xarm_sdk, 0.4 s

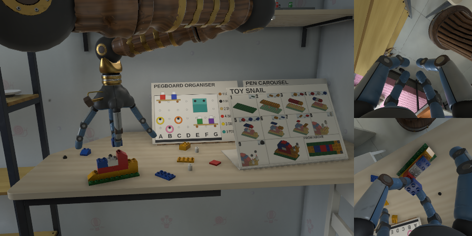R 517 -158 123, 1 0 -100, 86 52 0, 25, tips 0 -21 178, 115 0 176, 0 23 178, -124 0 174. L 386 428 294, 0 0 -100, 0 -100 0, 30, tips 0 25 178, 25 0 178, 0 -25 178, -25 0 178. Camera -227 -487 374, 96 17 -23, 17 -99 -2
right.set_servo_cartesian([517.4, -157.7, 122.9, 179.8, 0.2, 121.0])
right.set_gripper_position(108)
right.move_thumb(0.0, -21.0, 178.1)
right.move_index(115.2, -0.1, 176.5)
right.move_middle(0.0, 23.4, 177.8)
right.move_ring(-123.9, 0.4, 174.2)
left.set_servo_cartesian([386.3, 428.2, 294.5, -179.9, -0.1, -0.3])
left.set_gripper_position(129)
left.move_thumb(0.0, 24.5, 178.5)
left.move_index(24.7, 0.0, 178.3)
left.move_middle(0.0, -24.7, 178.3)
left.move_ring(-24.7, 0.0, 178.4)

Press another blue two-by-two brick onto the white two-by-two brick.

right.set_servo_cartesian([495.9, -138.3, 98.5, 180.3, 0.0, 121.8])
right.set_gripper_position(45)
right.move_thumb(0.0, -0.9, 166.0)
right.move_index(115.1, -0.1, 176.5)
right.move_middle(-0.6, -6.6, 158.8)
right.move_ring(-128.9, 0.4, 170.9)
left.set_servo_cartesian([386.5, 428.0, 294.7, -179.9, -0.1, -0.3])
left.set_gripper_position(130)
left.move_index(25.1, 0.0, 178.5)
left.move_middle(0.0, -25.1, 178.5)
left.move_ring(-25.1, 0.0, 178.5)
